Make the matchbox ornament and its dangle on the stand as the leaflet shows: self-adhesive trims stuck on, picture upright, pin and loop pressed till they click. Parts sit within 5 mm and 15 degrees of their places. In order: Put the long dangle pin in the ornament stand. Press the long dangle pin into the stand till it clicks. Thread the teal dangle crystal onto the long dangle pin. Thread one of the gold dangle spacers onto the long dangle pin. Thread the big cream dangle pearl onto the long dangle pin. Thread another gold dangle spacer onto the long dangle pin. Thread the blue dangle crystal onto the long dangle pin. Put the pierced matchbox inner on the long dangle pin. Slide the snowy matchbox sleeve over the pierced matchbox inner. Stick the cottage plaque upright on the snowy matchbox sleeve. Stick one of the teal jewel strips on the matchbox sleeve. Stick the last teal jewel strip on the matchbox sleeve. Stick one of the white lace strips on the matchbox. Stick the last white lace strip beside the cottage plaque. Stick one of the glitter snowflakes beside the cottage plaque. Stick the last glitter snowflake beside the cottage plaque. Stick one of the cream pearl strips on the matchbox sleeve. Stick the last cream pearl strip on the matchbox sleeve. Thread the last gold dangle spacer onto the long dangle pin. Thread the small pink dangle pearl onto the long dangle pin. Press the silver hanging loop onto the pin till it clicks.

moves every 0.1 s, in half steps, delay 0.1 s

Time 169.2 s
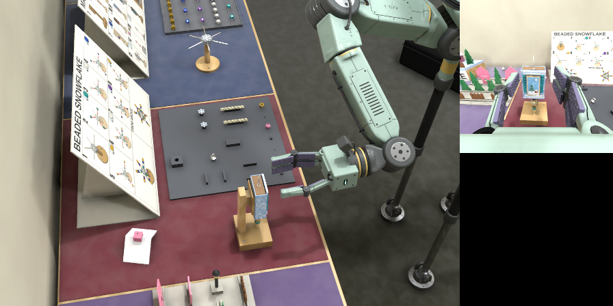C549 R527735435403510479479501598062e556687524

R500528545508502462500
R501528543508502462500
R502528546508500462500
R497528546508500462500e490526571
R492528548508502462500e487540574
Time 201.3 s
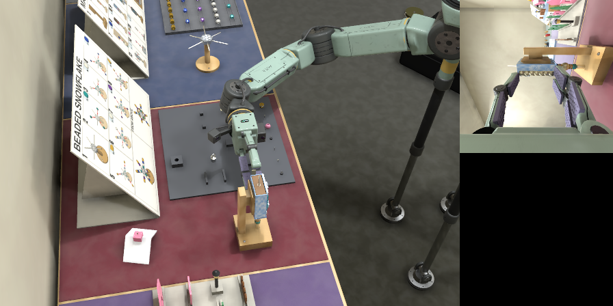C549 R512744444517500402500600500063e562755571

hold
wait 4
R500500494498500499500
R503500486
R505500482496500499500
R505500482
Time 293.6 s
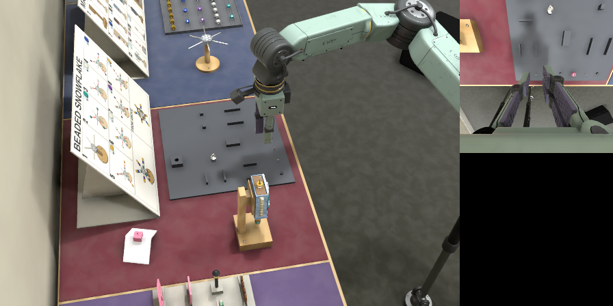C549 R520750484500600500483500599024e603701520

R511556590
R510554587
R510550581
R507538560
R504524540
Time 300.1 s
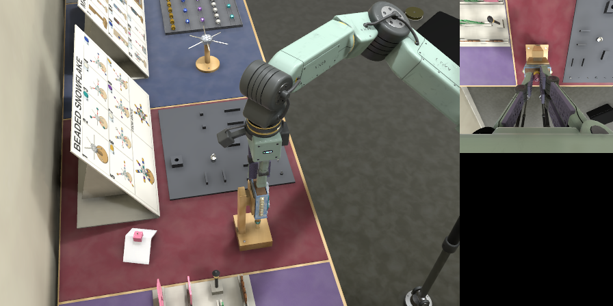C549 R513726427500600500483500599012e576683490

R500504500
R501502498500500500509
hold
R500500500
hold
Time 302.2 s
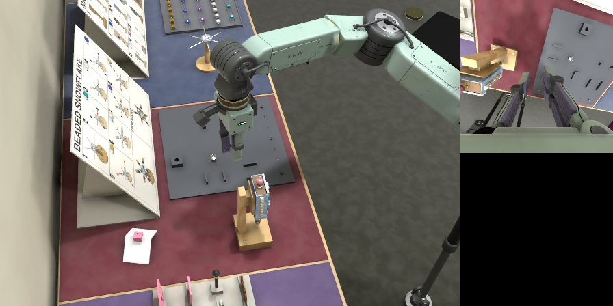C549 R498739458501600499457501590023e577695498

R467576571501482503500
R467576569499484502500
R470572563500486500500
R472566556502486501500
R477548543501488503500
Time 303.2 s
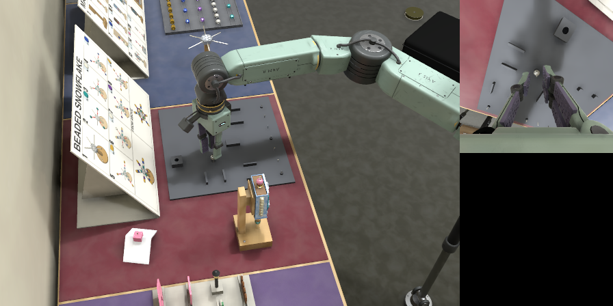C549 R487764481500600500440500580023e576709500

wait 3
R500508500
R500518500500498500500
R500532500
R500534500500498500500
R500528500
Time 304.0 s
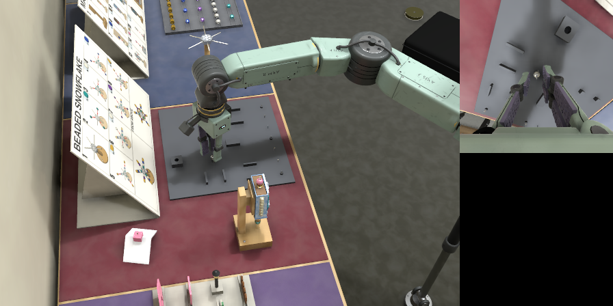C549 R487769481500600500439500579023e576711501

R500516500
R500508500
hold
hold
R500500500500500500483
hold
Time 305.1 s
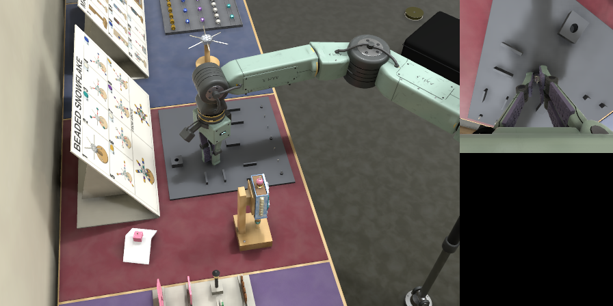C549 R487772481500600500439500579010e576712501

hold
R500492500
R500482500
R501468498500498500500
R505458493500496500500
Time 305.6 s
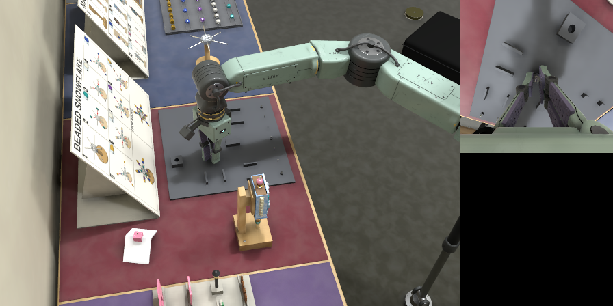C549 R487768481500600500439500579010e576711501

R517448479500486500500
R527440463500476500500
R536436451499468497500
R540434445499464497500
R541436443501464498500
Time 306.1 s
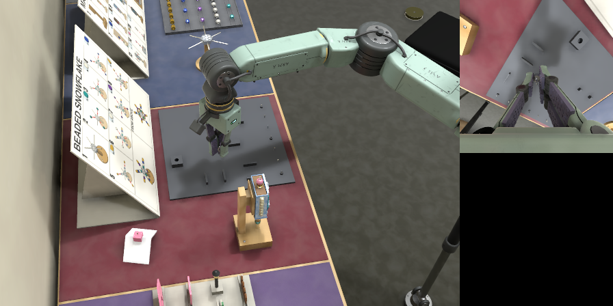C549 R494753471500600500423500563010e579702502

R541434443500464500500
R542434441499462497500
R541436443499464497500
R541436443499464497500
R541436443498464499500e499478491
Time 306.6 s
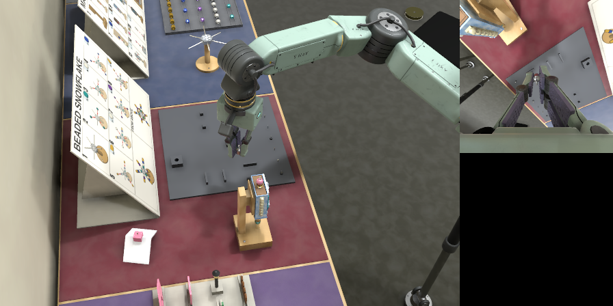C549 R505736456500600500406500535010e581694502

R540436440498462499500
R535440441501462498500
R528448438501462498500
R518456436500464500500
R507468436498466499500
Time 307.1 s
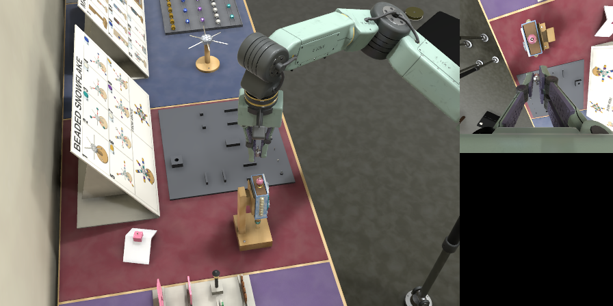C549 R514721440500600500400500501010e579688496

R499476440500468500500
R494486453500476500500
R495492468500484500500
R497498486
R500500496
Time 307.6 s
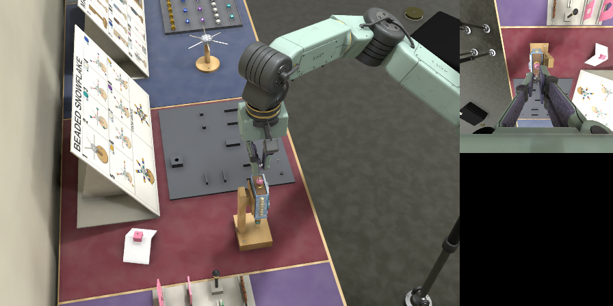C549 R513717430500600500402500483010e574686489

hold
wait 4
R501504498
R500510494500502500500
R502516490500504500500
R502520490500506500500
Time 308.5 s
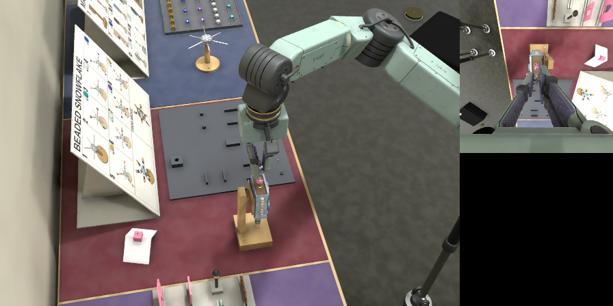C549 R513719429500600500401500484010e574687489

R502520494
R501516498
R500512500
R500512500
R500510500
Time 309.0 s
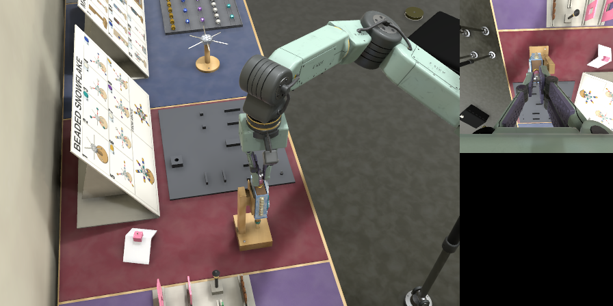C549 R513723428500600500401500486010e573689490

R500512500
R500514500
hold
hold
hold
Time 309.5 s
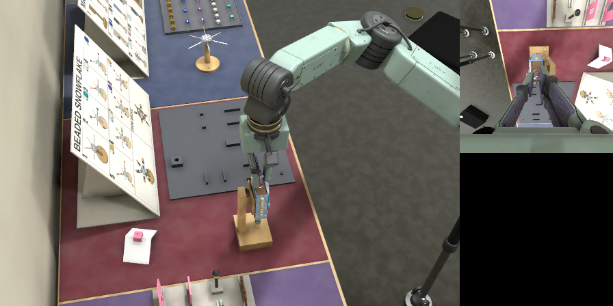C549 R514723428500600500401500486010e573689490

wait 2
R498508499
R498504499
R499502502
R499500502
R500498500
hold
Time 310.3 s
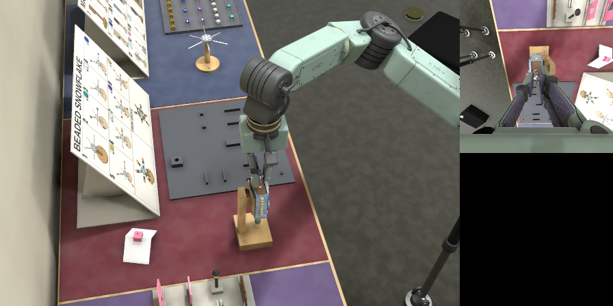C549 R514723428500600500401500486010e573689490

hold
hold
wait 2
R500498500500500500514
R500498500500500500512
hold
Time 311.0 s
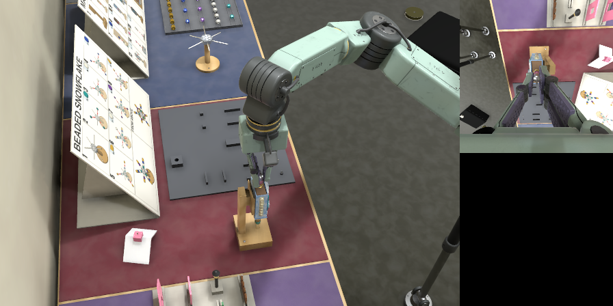C549 R514723428500600500401500486013e573689490

hold
hold
hold
R500496500
R500488500
R502472501
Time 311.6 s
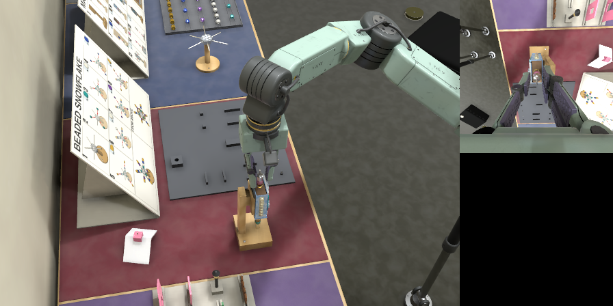C549 R514723428500600500401500486022e573688490

R506456502
R514446508500500500538
R529448513
R542452520
R549458523
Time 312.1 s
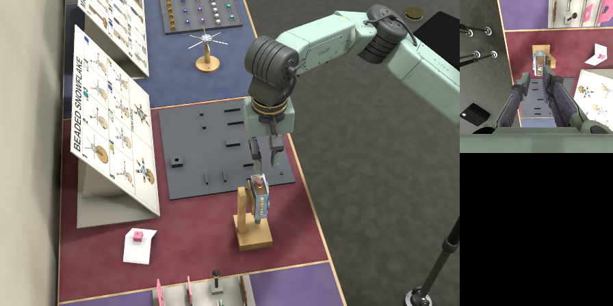C549 R518711430500600500401500486029e577682491

R545468521
R532480517
R518488509
hold
hold
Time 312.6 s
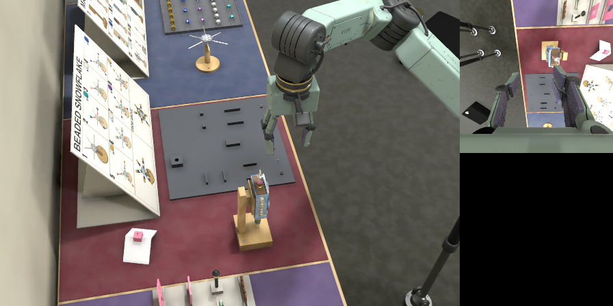C549 R526704434500600500401500486060e582680495

R500500500
hold
hold
hold
hold
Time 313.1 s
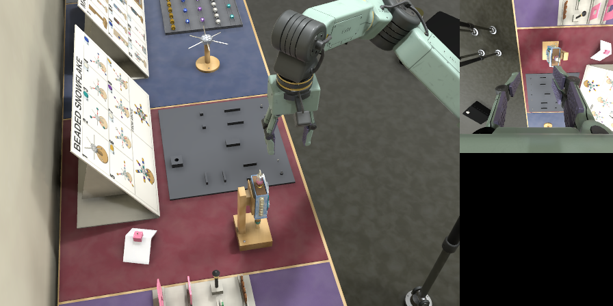C549 R527704434500600500401500486060e582680495

hold
hold
hold
hold
hold
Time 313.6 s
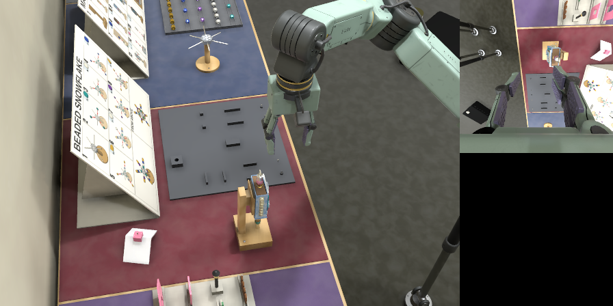C549 R526704434500600500401500486060e582680495

done
